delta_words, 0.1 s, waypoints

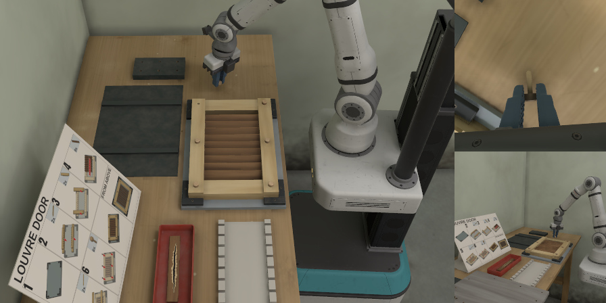R -30 1148 1298, -11 99 9, 75 3 66, 14. Base. Camera 1175, 0 75 66, 100 0 0

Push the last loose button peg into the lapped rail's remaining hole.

R left 11 up 18 near 16 tipnear 12 cw 3 tipright 8 close 2 B500500500
